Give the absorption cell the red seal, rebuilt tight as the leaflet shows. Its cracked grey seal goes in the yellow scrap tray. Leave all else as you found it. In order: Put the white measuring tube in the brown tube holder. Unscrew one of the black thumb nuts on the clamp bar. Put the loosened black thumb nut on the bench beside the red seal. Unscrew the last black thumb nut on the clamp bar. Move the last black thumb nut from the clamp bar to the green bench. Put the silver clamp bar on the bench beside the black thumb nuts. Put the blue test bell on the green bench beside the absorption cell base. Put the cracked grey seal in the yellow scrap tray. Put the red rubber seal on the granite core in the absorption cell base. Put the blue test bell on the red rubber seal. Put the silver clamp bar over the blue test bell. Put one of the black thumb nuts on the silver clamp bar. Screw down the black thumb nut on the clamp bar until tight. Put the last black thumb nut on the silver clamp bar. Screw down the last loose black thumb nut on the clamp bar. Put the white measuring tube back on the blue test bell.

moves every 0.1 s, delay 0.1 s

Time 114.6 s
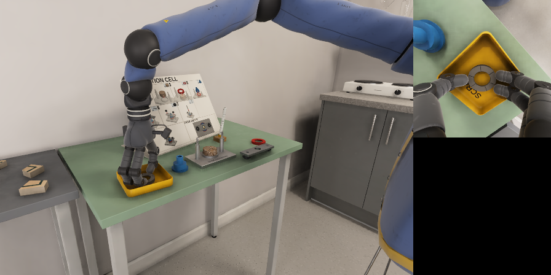C519 R456587407500600500478500402053t500460665i515535661m485535661e545461459

Rt500496504
Rt500498501
Rt500497500
R500502500t500500497
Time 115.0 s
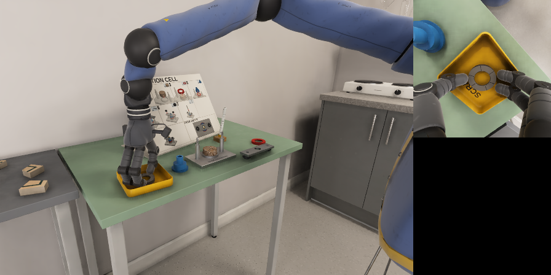C519 R456586407500600500478500402056t500460668i515538664m485538664e545461459

Rt500500497
R501500500
R501495499t500499500
R500489499t500499502
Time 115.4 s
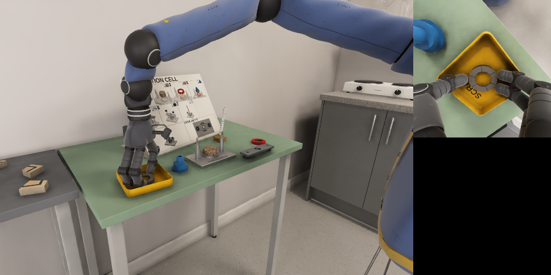C519 R456587407500600500478500402056t500460664i515538664m485538664e545461459

R500479499i500501503m500501503
R501471499t500499502i500502505m500503505
R501459499t500500501i500502504e508477495
R501449500m500501502e510471493
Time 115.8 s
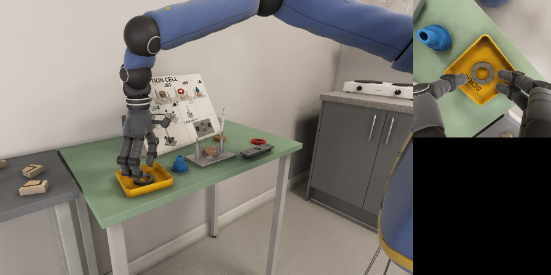C519 R456578407500600500478500402059t500458667i515540668m485540668e547457459

R503446502500497500500e513469495
R508453507500494500500e515471500
R521470518500490500500t500499500
R535487529500487499500
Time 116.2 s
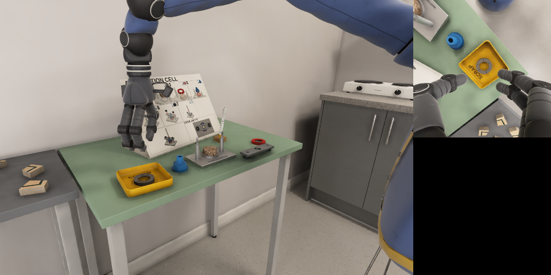C519 R458558409499600500484500401059t500459667i515541669m485541669e553444458

R544497537500485499500
R546497538500485499500e537487539
R546498537500484500500e538487536
R545498537500484499500e538489534
